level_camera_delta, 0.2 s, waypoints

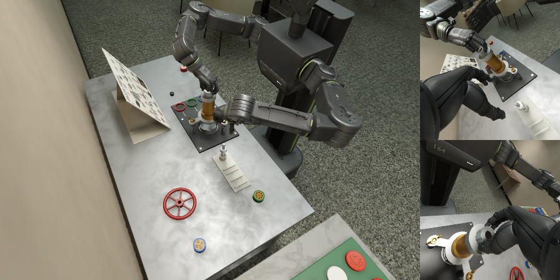R -5 667 762, 0 100 0, 93 0 -37, 33, tips 13 14 105, 20 59 106, 5 60 106, -8 34 55, -18 33 50. L 58 667 574, 0 100 0, 47 0 -88, 66, tips 12 0 105, 20 -79 106, 5 -79 106, -8 -34 56, -18 -33 50. Base. Camera 916, 0 80 60, 100 0 0

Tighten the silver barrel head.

R499500500500500500482t502528492i498488496m499487495r500500497l501500498 L500500500500500500501t500500500i500500500m500500500r500500500l500500500 B500500500
